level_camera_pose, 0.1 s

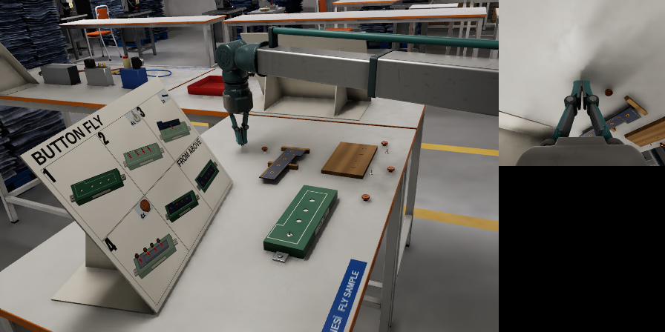R -57 429 1059, 0 100 0, 95 0 30, 1. Base. Camera 468, -4 44 90, 100 8 0
R486607515500600500595500530001 B500500500

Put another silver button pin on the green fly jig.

R489601504500600501595500530000
